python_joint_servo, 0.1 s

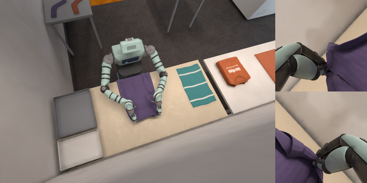R joints 85 43 -61 72 46 -59 75, 775 -132 66, 38 3 -92, 92 6 39, 0, tips 16 37 103, 19 48 106, 5 43 104. L joints 75 32 -37 71 38 -67 61, 775 122 67, 39 -3 -92, -92 6 -39, 0, tips 16 -43 102, 19 -52 107, 6 -41 103. Torso joints 136. Base. Camera 937 -197 1430, -32 12 -94, 29 96 3
right.servo_j([1.492, 0.746, -1.057, 1.262, 0.804, -1.032, 1.309])
right.gripper.move(0.000)
right.move_thumb(0.016, 0.037, 0.103)
right.move_index(0.019, 0.048, 0.106)
right.move_middle(0.005, 0.043, 0.104)
left.servo_j([1.316, 0.557, -0.639, 1.242, 0.664, -1.177, 1.071])
left.gripper.move(0.000)
left.move_thumb(0.016, -0.043, 0.102)
left.move_index(0.019, -0.052, 0.107)
left.move_middle(0.006, -0.041, 0.103)
torso.move(0.136)
base.move(0.000, 0.000, 0.000)

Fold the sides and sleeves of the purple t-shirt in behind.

right.servo_j([1.498, 0.711, -1.060, 1.181, 0.754, -0.963, 1.282])
right.move_thumb(0.018, 0.066, 0.085)
right.move_index(0.016, 0.024, 0.093)
right.move_middle(0.004, 0.035, 0.100)
left.servo_j([1.337, 0.536, -0.652, 1.161, 0.614, -1.087, 1.045])
left.move_thumb(0.017, -0.067, 0.086)
left.move_index(0.016, -0.023, 0.092)
left.move_middle(0.005, -0.034, 0.098)
